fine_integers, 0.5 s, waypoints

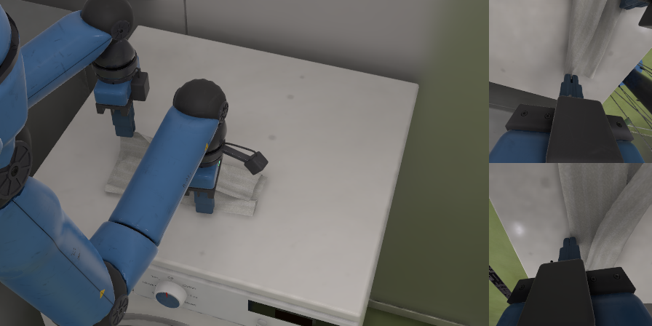R 487 -261 864, 0 0 -100, 98 17 0, 0. L 540 -103 944, 1 0 -100, -99 -17 -1, 2. Camera -246 -562 1820, 65 21 -73, 31 -95 1
48724,-26052,86400,-20181,-24040,-51,0,53989,-10268,94357,-23977,20180,-101,189

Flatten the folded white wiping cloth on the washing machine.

48714,-26059,86310,-20180,-24038,-54,501,52497,-10421,93390,-23530,19784,-911,396
